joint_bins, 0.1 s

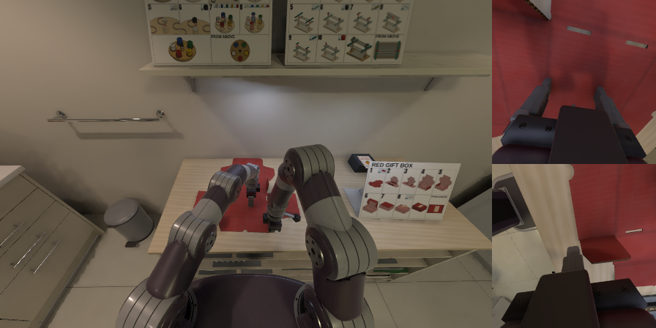R joints -12 30 25 114 2 13 -78, 361 -121 56, -4 0 -100, 100 -3 -4, 0. L joints -24 72 6 51 0 50 -68, 561 -32 15, 0 0 -100, -100 2 0, 80. Torso joints 696. Base. Camera 26 -1 797, 72 0 -69, -1 -100 0

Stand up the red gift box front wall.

128 128 129 128 128 126 129 1 128 129 128 127 128 128 128 217 128 128 128 128
